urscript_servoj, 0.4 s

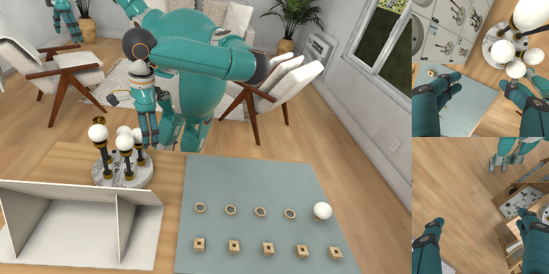R joints -20 134 45 106 131 -87 -54, 353 -305 326, 0 0 -100, 0 100 0, 126, tips 0 -75 146, 12 74 147, -12 74 147. L joints 88 70 -61 86 -82 102 -81, 499 311 238, 0 0 -100, -48 -88 0, 67, tips 0 43 146, 12 -42 147, -12 -41 146. Torso joints 486. Base. Camera 833 721 646, -66 -43 -62, -60 79 10
servoj([-0.3485, 2.3449, 0.7824, 1.8439, 2.2925, -1.5146, -0.9378]) # right
rq_move(0) # right
set_thumb([0.000, -0.075, 0.146]) # right
set_index([0.012, 0.074, 0.147]) # right
set_middle([-0.012, 0.074, 0.147]) # right
servoj([1.5391, 1.2151, -1.0663, 1.5025, -1.4390, 1.7729, -1.4217]) # left
rq_move(119) # left
set_thumb([0.000, 0.043, 0.146]) # left
set_index([0.012, -0.042, 0.147]) # left
set_middle([-0.012, -0.041, 0.146]) # left
set_torso([0.486])
set_base([0.000, 0.000, 0.0000])

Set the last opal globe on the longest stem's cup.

servoj([1.3752, 1.5140, -1.0466, 1.6515, -1.3896, 1.6771, -1.0215]) # left
set_thumb([0.000, 0.042, 0.146]) # left
set_middle([-0.012, -0.042, 0.146]) # left
